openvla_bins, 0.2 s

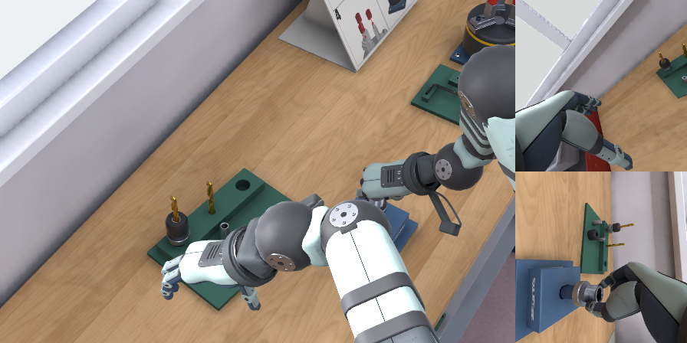R 197 40 1408, 3 22 98, -100 -3 4, 11, tips 12 25 104, 12 58 105, 5 38 53, -8 36 47. L -51 143 1028, 2 64 77, 94 26 -24, 81, tips 13 10 103, 18 -89 104, 3 -89 105, -11 -90 102. Base. Camera 1229, -1 -64 -77

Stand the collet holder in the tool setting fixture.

129 129 130 128 128 128 0 128 128 128 128 128 128 128 128 128 128 128 128 128 128 128 128 128 128 255 128 128 128 128 128 128 128 128 128 128 128 128 128 128 128
